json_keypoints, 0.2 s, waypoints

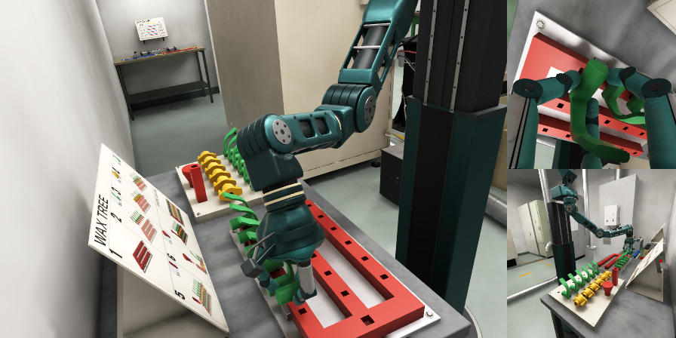R 538 307 951, 2 -8 -100, 3 -100 8, 35, tips 0 -23 154, 23 14 154, -23 13 155. Base. Camera 688 685 1369, -26 -86 -44, -93 34 -13
{"arm": {"points": [535.9, 317.3, 1070.3, 537.4, 334.7, 948.4, 539.2, 280.3, 952.9], "thumb": [0.0, -22.9, 153.9], "index": [23.5, 13.5, 154.4], "middle": [-23.2, 13.4, 155.3]}, "base": [0.0, 0.0, 0.000]}

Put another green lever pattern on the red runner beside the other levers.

{"arm": {"points": [536.7, 313.3, 1055.5, 535.8, 326.1, 934.5, 536.0, 286.4, 936.8], "thumb": [0.0, -7.0, 147.3], "index": [17.0, 9.9, 152.1], "middle": [-17.4, 9.5, 153.2]}}
